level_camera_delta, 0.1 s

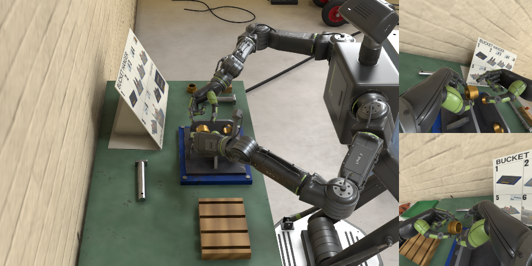R 45 1038 1412, 4 58 -81, -100 0 -5, 29, tips 15 16 124, 15 78 126, 6 43 74, -10 40 66, -22 39 60. L 49 1055 1357, -5 48 88, 100 -1 6, 21, tips 16 -23 124, 16 -72 125, 6 -45 63, -10 -43 56, -22 -42 51. Base. Camera 2072, 2 61 79, 100 -3 0

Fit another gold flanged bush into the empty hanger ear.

R513507511512500500501t500499500i500501500m500500499r500500500l500500499 L499516485487501500485t503474492i503526492m500501500r500500500l501500500 B500500500
